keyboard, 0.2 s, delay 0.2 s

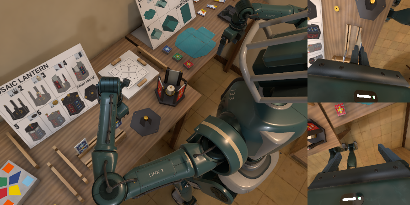R 399 807 804, 0 100 0, 74 0 67, 110. L -99 815 414, 0 100 0, 73 1 -69, 5. Base. Camera 1039, 5 86 51, 100 -6 0

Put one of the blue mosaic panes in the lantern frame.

L> d25 r10 w24 e7 x5
